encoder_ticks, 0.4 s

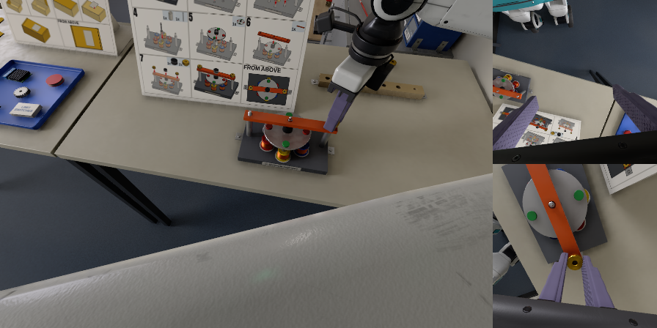R joints 84 62 -85 113 88 -92 -166, 419 -291 117, 0 -1 -100, 58 -81 1, 25. L joints 144 31 -102 77 -48 115 -129, 397 190 483, 0 0 -100, 0 100 0, 128. Torso joints 409. Base. Head -14 60. Camera 135 -16 511, 49 -12 -87, -24 -97 0
3009,2758,1085,3328,3044,1006,162,25,3681,2404,884,2925,1504,3359,576,128,409,0,0,2048,1893,2731

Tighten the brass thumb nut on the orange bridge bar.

2998,2762,1100,3329,3045,1004,421,0,3681,2405,884,2926,1504,3359,576,128,409,0,0,2048,1894,2730
